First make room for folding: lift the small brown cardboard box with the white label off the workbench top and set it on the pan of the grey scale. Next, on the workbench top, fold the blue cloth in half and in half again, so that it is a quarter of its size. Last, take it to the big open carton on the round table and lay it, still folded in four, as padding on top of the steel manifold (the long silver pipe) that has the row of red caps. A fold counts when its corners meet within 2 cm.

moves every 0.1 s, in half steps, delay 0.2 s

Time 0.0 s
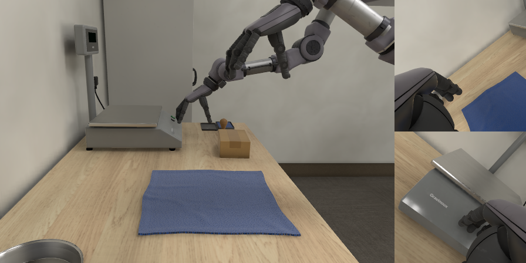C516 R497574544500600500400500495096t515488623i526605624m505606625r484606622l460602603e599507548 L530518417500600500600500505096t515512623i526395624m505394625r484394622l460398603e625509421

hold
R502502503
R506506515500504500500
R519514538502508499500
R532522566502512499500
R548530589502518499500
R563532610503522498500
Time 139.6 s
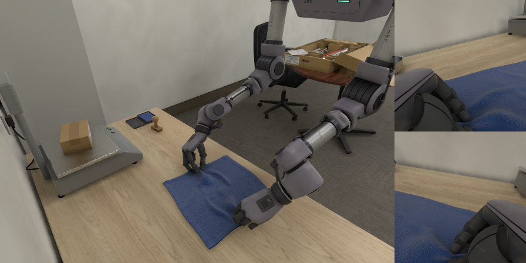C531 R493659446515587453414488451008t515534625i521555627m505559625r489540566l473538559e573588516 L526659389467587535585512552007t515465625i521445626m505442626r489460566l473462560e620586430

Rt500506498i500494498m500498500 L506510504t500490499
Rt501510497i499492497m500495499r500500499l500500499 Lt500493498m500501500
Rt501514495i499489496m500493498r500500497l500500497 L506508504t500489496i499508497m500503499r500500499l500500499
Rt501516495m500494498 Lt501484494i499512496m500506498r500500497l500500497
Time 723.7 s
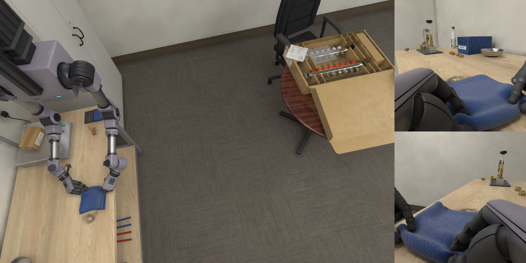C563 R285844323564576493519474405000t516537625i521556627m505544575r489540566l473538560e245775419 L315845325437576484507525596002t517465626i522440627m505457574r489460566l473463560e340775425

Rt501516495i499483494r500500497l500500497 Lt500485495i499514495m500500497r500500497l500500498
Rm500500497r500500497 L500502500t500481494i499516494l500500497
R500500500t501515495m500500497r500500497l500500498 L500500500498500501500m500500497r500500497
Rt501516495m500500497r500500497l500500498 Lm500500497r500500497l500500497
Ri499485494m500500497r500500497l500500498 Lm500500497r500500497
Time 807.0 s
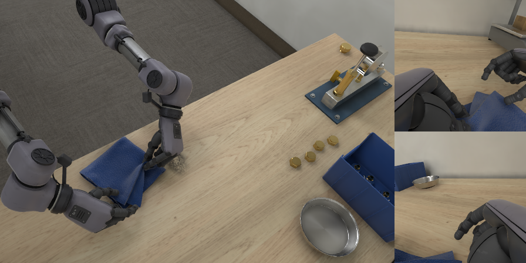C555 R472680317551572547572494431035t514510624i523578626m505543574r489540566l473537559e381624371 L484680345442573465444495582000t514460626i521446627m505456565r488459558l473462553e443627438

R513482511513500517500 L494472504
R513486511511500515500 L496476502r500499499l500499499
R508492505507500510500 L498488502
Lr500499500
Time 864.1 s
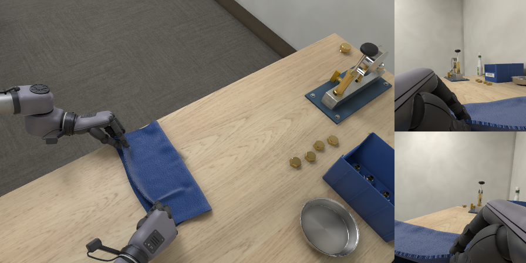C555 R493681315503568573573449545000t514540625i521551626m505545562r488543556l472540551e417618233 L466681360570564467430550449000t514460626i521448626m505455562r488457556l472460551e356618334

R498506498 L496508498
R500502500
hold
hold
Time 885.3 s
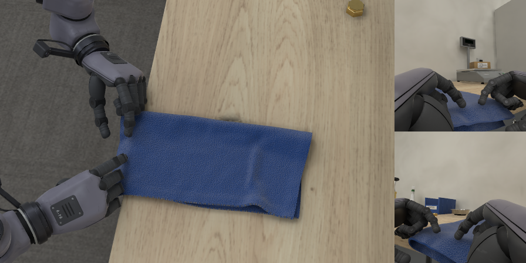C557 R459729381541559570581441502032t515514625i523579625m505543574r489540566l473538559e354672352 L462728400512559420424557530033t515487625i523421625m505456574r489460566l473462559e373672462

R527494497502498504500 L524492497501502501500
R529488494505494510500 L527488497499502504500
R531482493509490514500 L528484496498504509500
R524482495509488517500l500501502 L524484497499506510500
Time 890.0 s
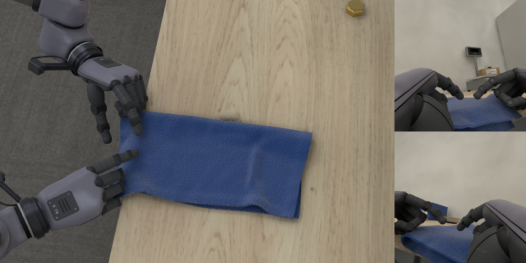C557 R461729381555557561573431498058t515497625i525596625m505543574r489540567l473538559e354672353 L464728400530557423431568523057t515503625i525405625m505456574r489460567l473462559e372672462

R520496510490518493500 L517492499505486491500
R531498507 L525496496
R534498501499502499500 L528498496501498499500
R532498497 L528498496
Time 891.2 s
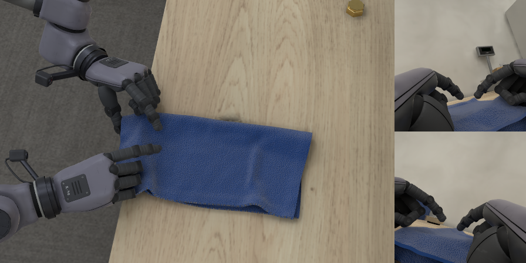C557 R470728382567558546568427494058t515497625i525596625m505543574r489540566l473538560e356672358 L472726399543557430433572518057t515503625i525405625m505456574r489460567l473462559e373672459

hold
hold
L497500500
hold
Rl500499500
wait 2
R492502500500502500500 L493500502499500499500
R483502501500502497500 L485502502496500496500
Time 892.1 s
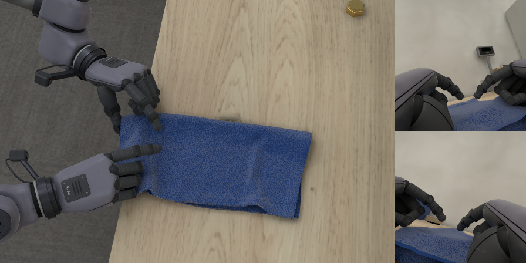C557 R470728382567558546568427494058t515497625i525596625m505543574r489540566l473537560e356672358 L472726399543557430433572518057t515503625i525405625m505456574r489460567l473462559e372672459

R473504503503502494500r500500499 L475504504495500493500
R469502504502500491500 L471502506495500493500
R468500503502500489500 L471500506495500490500
R466498502502500486500r500500501l500501500 L469500504494500489500
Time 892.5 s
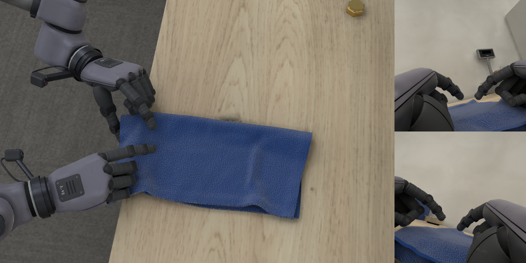C557 R468728382569557545567426493058t515497625i525596625m505543574r489540566l473537560e354672358 L469726400545555429435574516057t515503625i525405625m505456574r489460567l473462559e371672460

R467496500502500486500r500500501 L471502506494500489500
R470494500502500489500 L475502504495500490500
R480496501501500493500 L486500504497500492500
hold
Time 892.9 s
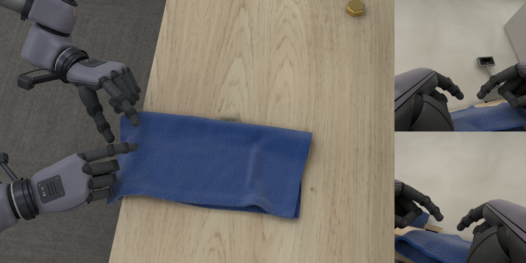C557 R461727383573551545560420492058t515497625i525596625m505543574r489540566l473538560e351672357 L463726401549549428440579514057t515503625i525405625m505456574r489460567l473462559e369672462

hold
hold
hold
hold
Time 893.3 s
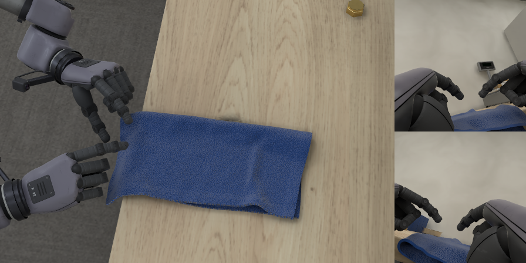C557 R459727383575548545557419492058t515497625i525596625m505543574r489540566l473538560e349672356 L461726401551546427443581512057t515503625i525405625m505456574r489460567l473462559e369672463

hold
hold
L500502506495500493500
L501504511492502485500
L509506511492500482500
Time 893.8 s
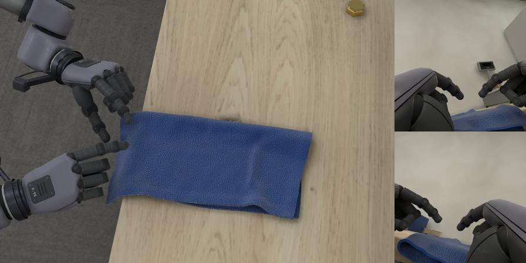C557 R459727383575548545558419492058t515497625i525596625m505543574r489540566l473538560e349672356 L461726401550546427443581512057t515503625i525405625m505456574r489460567l473462559e369672463

L520502508492500485500
L530500500
L532498497
L531498496
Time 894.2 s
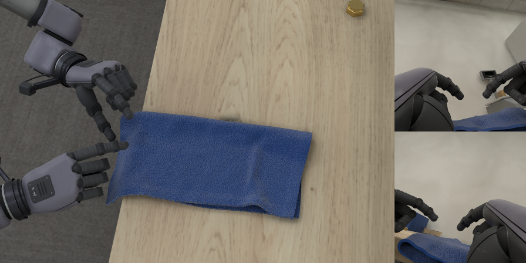C557 R459727383575548545558419492058t515497625i525596625m505543574r489540566l473538560e349672356 L463726403555537425452587508057t515503625i525405625m505456574r489460567l473462559e379672463

L527498497500500500500
L518498498
hold
hold
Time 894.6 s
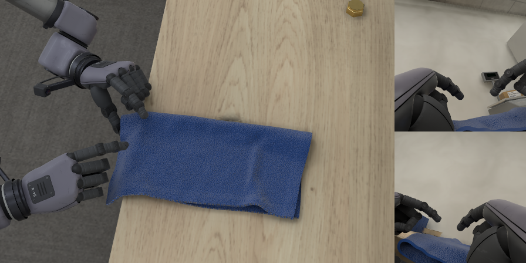C557 R459727383575548545558419492058t515497625i525596625m505543574r489540566l473538560e349672356 L470726402555535424453588507057t515503625i525405625m505456574r489460567l473462559e387670462

hold
L500496500501500499500t500499500i500503500
L497492500t500496500i499506500
L493490502500502500500t500492500i499509500
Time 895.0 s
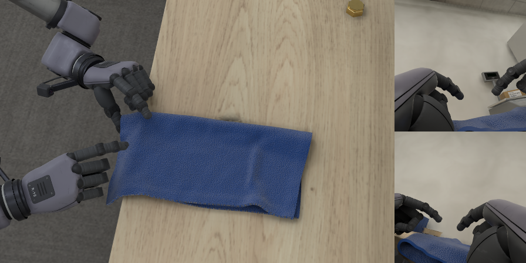C557 R459727383575548545558419492058t515497625i525596625m505543574r489540566l473538560e349672356 L470726402555535424453588507057t515503625i525405625m505456574r489460567l473462559e388670462

L493490502499504501500t500490500i499510500
L493492502500504503500t500490500i499510500
L493490502499504504500t500490500i499505500
L492490500499508507500t500497500i500504500
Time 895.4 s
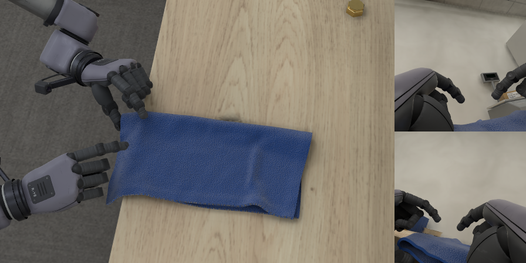C557 R459727383575548545558419492058t515497625i525596625m505543574r489540566l473538560e349672356 L469724402554536424453588508045t515496625i524414626m505456574r489460567l473462559e384671463

L496488499500512508500t500498500
L501490499502512513500t500499500i500502500
L504490498502510515500
L507492498502510515500t500501500i500501500
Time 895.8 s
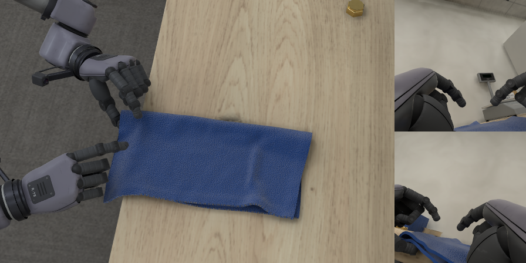C557 R459727383575548545558419492058t515497625i525596625m505543574r489540566l473538560e349672356 L468722402548538421450586511035t515488625i523420626m505456574r489460567l473462559e380671464

L508494497504510514500t500496500i499506500m500500499r500500498l500500499
L510496495502508513500t500499500i500501500m500501500r500500499l500500501
L508496497502506510500t500498500i500502500m500501500l500500501
Li500497500m500500501r500500501l500500501
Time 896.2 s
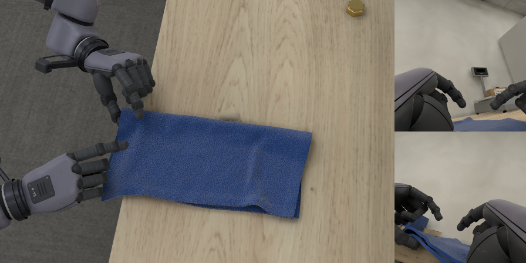C557 R459727383575548545558419492058t515497625i525596625m505543574r489540566l473538560e349672356 L469721402538544418442580516033t515488625i523423626m505456574r489460566l473462559e378672465

L501498501501502501500
Lm500499500
hold
R501500499i500498500
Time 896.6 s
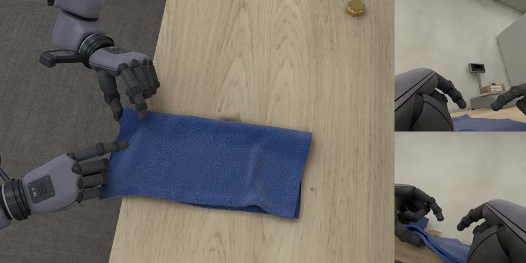C557 R459727383575548545558419492058t515497625i525596625m505543574r489540566l473538560e349672356 L470720401533546418439577519031t515486625i523423626m505457575r489460566l473462560e378672465

R506498497501498496500t500504500i499494500
R512496492502494489500t500508500i499491500
R521496489503492484500t500510500i499490500
R525496487505492486500t500511500i499490500 L501500499
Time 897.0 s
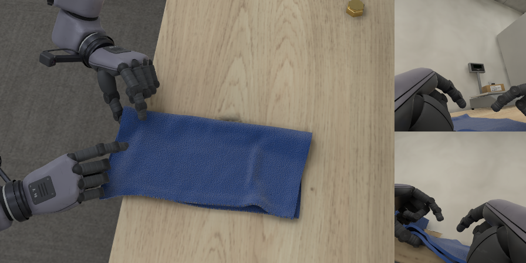C557 R459726383575547546556418492054t515499625i525592625m505543574r489540566l473538560e350672356 L469720401533546418439577519032t515486625i523422626m505456574r489460566l473462560e378672465

R526496489505494491500t500510500i499494500
R525498490504494496500t500503500i499495500
R518496492504494501500t500502500
R510492492503492506500t500502500
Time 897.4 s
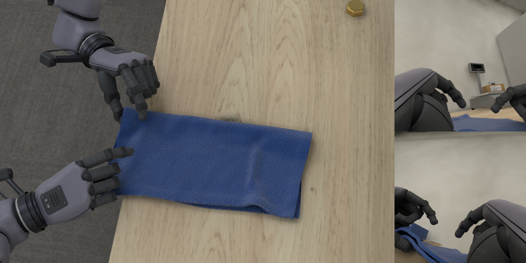C557 R464725380577538551549413492036t515511625i524581625m505543574r489540566l473538560e361671351 L470720401533546418439577519032t515486625i523422626m505456574r489460566l473462560e378672465

R500490494503490508500t500502500i500499500
R496488496503488508500t500498500
R496488496503488511500t500503500i499494500m500500499r500500499l500500499
R500486494504490514500t500500499i500499500m500500501r500501500l500499500
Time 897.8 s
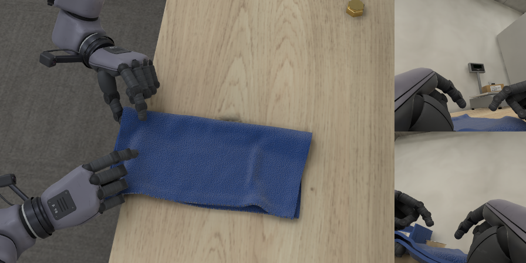C557 R466724379572540557553415493033t515513625i523579626m505543574r489540566l473538560e363671349 L469720401533546418439577519032t515486625i523422626m505456574r489460566l473462560e378672465

R503486494504490514500t500502500i500498500r500501500
R504488496503488511500i500503500m500500501r500500501
R506492497503490508500
R506494497502494507500
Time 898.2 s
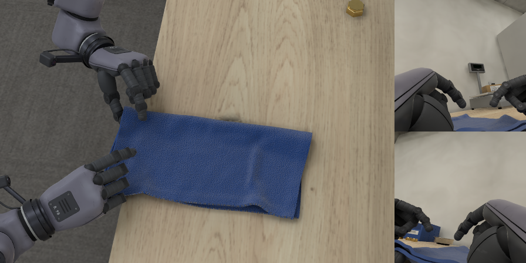C557 R465721379563544564561421495031t515513624i523576626m505543575r489541566l473537560e358672349 L469720401533546418439577519032t515486625i523422626m505456574r489460566l473462560e378672465

Rl500501500
R501498499r500500499
hold
hold
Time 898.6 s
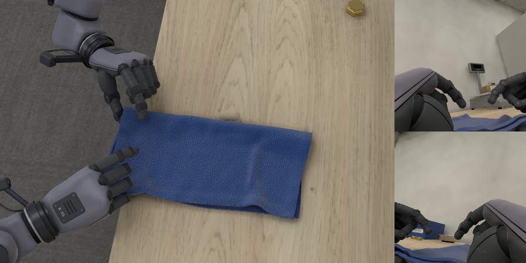C557 R466720378559546566564423497032t515514625i523578626m505543575r489540566l473538560e358672349 L469720401533546418439577519032t515486625i523422626m505456574r489460566l473462560e378672465

R503504497504492504500t500501500i500499500 L504502498497506506500t500499500i500501500
R506506497506486508500t500505500i500496500 L506504497495514512500t500495500i500504500
R507504495505488507500i500495500 L507504498496512510500i500505500
R500504500503494506500t500505500i500495500 L503504500499506507500t500495500i500505500
R494506500502496504500t500505500i500495500 L494506500t500495500i500505500
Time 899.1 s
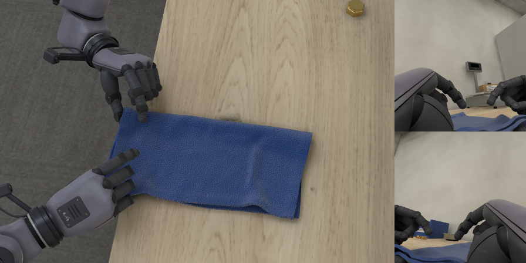C557 R467721378553546571566425498029t515516625i523576626m505543575r489540566l473538560e361671347 L470721401526546415437575521028t515483625i523424626m505456574r489460566l473462560e380671465

R496506502502498504500t500505500i500495500 L496506499500504503500t500495500i500505500
R500504500500498503500t500505500i500495500 L500504500500504503500t500495500i500505500
R497506500500498503500t500505500i500495500 L499504501500504503500t500495500i500505500
R494506500502496504500t500505500i500495500 L496506502500502503500t500494500i500505500
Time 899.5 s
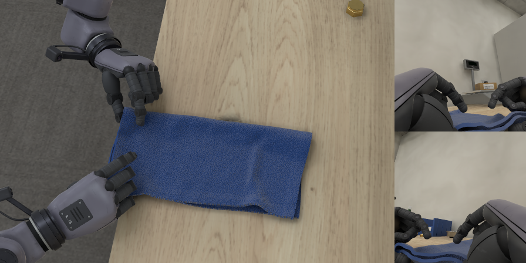C557 R466722378550546573569427499020t515522625i523570626m505543575r489540566l473538560e362671346 L469722400522546414435573522019t515478625i522430626m505456574r489460566l473462560e382671465

R496506499t500505500i500495500 L496506502500502506500t500494500i500505500
R497506500502498504500t500506500i500495500 L496506502t500494500i500505500
R497506500500498503500t500506500i500495500 L496506502500502503500t500495500i500505500
R494504500502498504500t500505500i500495500 L496506502500504503500t500494500i500505500
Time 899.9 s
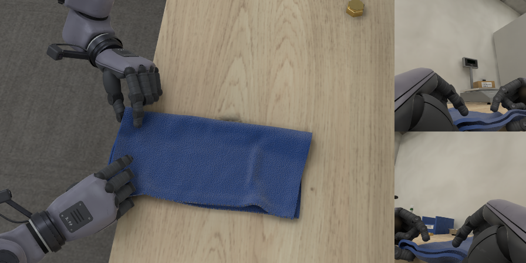C557 R465723378548547574570429500011t515528625i522564626m505543575r489540566l473538560e363671346 L469723401520547414433571523009t515471625i522437626m505456574r489460566l473462560e383671465

R496504499502496504500t500506500i500495500 L499504501500504503500t500494500i500505500
R497504500t500506500i500495500 L496504502502502504500t500494500i500505500
R497504500500498503500t500506500i500495500 L496504502500502506500t500494500i500506500
R494506500502498504500t500506500i500494500 L496504502t500493500i500506500
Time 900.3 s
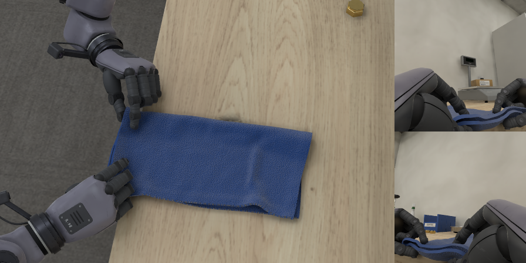C557 R464724378545548576572431501001t515534625i521558626m505543575r489540566l473538560e363671346 L468724401517548414432569525000t515464625i521442626m505456574r489460566l473462560e383671465

R494506500t500507499i500494499 L497504503500502503500t499491499i499507499
R499504499501498501500t500509499i499492498 L496504502t500490499i499509498
R499502499t500507499i500495499 Lt500491497l500500499
Rt500510497i499491497m500500499l500500499 Lt501486495i499514495m500500498r500500498l500500498
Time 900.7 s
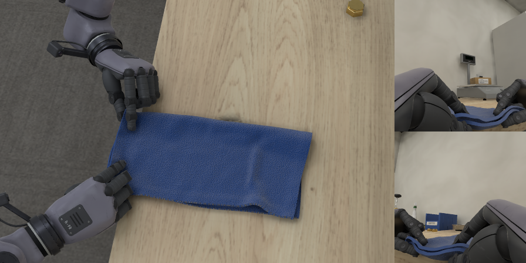C557 R463725378543548577573432501000t515537626i521555627m505543575r489540566l473538560e363671346 L467725402514548414431567526000t515462626i521444627m505456574r489460566l473462560e383671465

Rt501515495i499484495m500500497r500500497l500500497 Lt502482494i499517494m500500497r500500497l500500497
Ri499486495 Lt502485496i499512496m500500497
Ri499486495m500500497r500500497 Lt501485496i499510497m500500497r500500497l500500498
Rm500500497r500500497l500500498 Lm500500497r500500497l500500498
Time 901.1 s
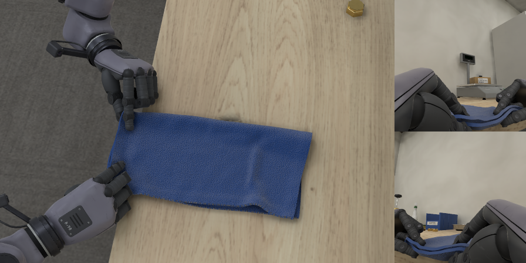C557 R463725378543548577574432501000t515538626i521554627m505544573r489540564l473538558e363671345 L467725402514548414431567526000t514464626i521447626m505456572r489460564l473462558e383671465

Ri499486495m500500497l500500498 Lm500500497l500500498
Rm500500497r500500497l500500498 Lm500500497r500499498l500499498
Rt501516495i499486495m500500497r500501497l500500498 Li499511496
Ri499486495m500500497l500501498 Lt502485496r500499498l500499499
Rm500500497r500501497l500501498 Li499512496m500500499l500499499
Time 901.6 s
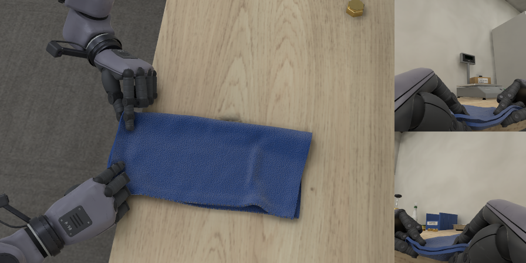C557 R463725378543548577574432501000t515538626i521553627m505544569r489540560l473538555e363671345 L467725402514548414431567526000t514463626i521447626m505456568r489460561l473462555e383671465

Ri499485495m500500497r500501498l500501498
R501494501499500504500t502517494m500500497l500501498 L503494500500502503500t502484496m500500499
R508472500495498514500i499485494r500501499 L510472498506502511500m500500499r500499499l500500499
R518452498494498524500t502517494m500501498r500501499l500501499 L518452495511502521500t502484495i499513495
